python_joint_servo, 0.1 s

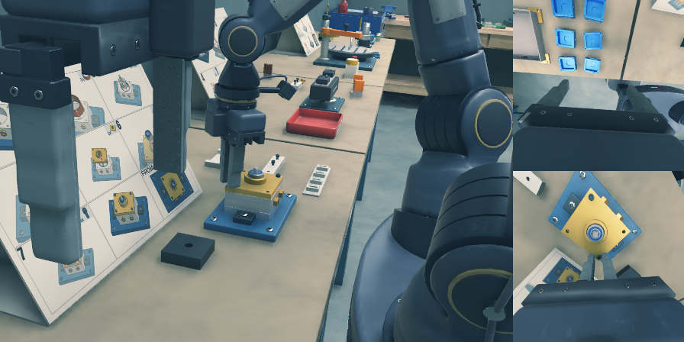R joints -35 27 -24 113 -11 46 154, 404 -132 77, 2 2 -100, -73 68 0, 14. L joints -9 -11 -19 97 -23 90 -11, 303 386 283, 0 0 -100, 0 -100 0, 110. Torso joints 530. Base. Camera 167 625 402, 23 -90 -36, -96 -27 7
right.servo_j([-0.611, 0.477, -0.421, 1.972, -0.192, 0.795, 2.682])
right.gripper.move(0.014)
left.servo_j([-0.152, -0.193, -0.339, 1.693, -0.408, 1.565, -0.195])
left.gripper.move(0.110)
torso.move(0.530)
base.move(0.000, 0.000, 0.000)

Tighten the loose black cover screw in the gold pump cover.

right.servo_j([-0.518, 0.462, -0.308, 1.968, -0.250, 0.817, 2.279])
